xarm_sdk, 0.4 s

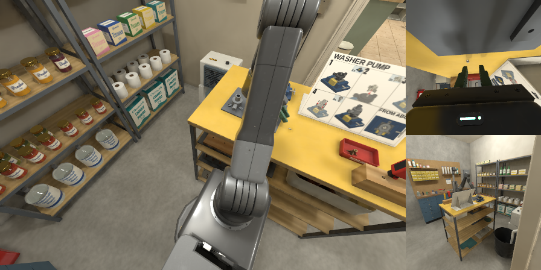R 532 -72 952, -2 -73 -68, 100 -3 0, 26. Base. Head 29 54. Camera -104 35 1518, 51 28 -81, 48 -88 0
arm.set_servo_cartesian([532.3, -72.3, 951.9, -180.0, 47.2, 88.2])
arm.set_gripper_position(204)
base.move(0.0, 0.0, 0.0)
head.move(28.6, 54.4)

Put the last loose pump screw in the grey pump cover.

arm.set_servo_cartesian([510.3, -79.5, 942.5, -179.7, 51.5, 96.8])
head.move(28.5, 54.3)
